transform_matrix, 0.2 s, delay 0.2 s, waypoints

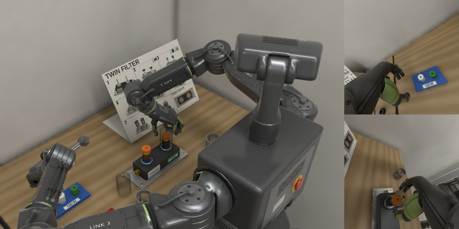R 459 -131 959, 0 0 -100, -58 -81 0, 57, tips 15 11 124, 24 82 125, 6 82 125, -10 40 66, -21 39 59. L 527 306 970, 0 0 -100, -99 -17 0, 47, tips 15 -16 124, 24 -78 125, 6 -77 125, -10 -40 66, -22 -39 60. Base. Camera -261 610 1862, 53 -57 -62, -73 -69 1
right matrix: 0.813 -0.582 0.002 0.459 -0.582 -0.813 -0.002 -0.131 0.002 0.001 -1.000 0.959; gripper: 0.057; thumb: 0.015 0.011 0.124; index: 0.024 0.082 0.125; middle: 0.006 0.082 0.125; ring: -0.010 0.040 0.066; little: -0.021 0.039 0.059
left matrix: 0.172 -0.985 0.001 0.527 -0.985 -0.172 -0.001 0.306 0.001 0.000 -1.000 0.970; gripper: 0.047; thumb: 0.015 -0.016 0.124; index: 0.024 -0.078 0.125; middle: 0.006 -0.077 0.125; ring: -0.010 -0.040 0.066; little: -0.022 -0.039 0.060
base: 0.000 0.000 0.000

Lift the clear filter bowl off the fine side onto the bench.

right matrix: 0.075 -0.997 0.001 0.459 -0.997 -0.075 0.003 -0.132 -0.003 -0.001 -1.000 0.958; middle: 0.006 0.083 0.125; ring: -0.010 0.040 0.065
left matrix: 0.171 -0.985 0.000 0.527 -0.985 -0.171 -0.001 0.305 0.001 0.000 -1.000 0.971; ring: -0.010 -0.040 0.067; little: -0.021 -0.039 0.059
